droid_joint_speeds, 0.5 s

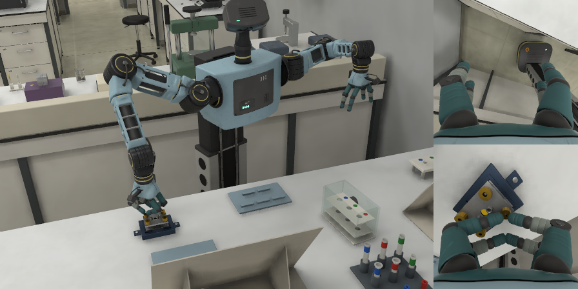R joints 37 131 -80 123 -75 48 -40, 191 -522 48, -2 2 -100, -87 -49 1, 5, tips 19 -10 109, 19 11 109, -19 5 108, -19 -6 107. L joints 97 110 -77 134 -78 106 -64, 278 402 211, 0 0 -100, 0 -100 0, 112, tips 19 66 131, 19 -66 131, -19 -66 131, -19 66 131. Torso joints 758. Base. Camera 1361 -1053 988, -72 50 -48, 59 81 -4

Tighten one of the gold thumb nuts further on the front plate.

[-0.08, -0.01, 0.06, -0.01, 0.05, -0.04, 0.54, 1.00, 0.000, 0.004, -0.003, 0.000, -0.006, -0.004, 0.000, -0.006, -0.005, 0.000, 0.008, -0.005, 0.00, 0.00, 0.00, 0.00, 0.00, 0.00, 0.00, 0.00, 0.000, 0.000, 0.000, 0.000, 0.000, 0.000, 0.000, 0.000, 0.000, 0.000, 0.000, 0.000, 0.000, 0.000, 0.000, 0.000]
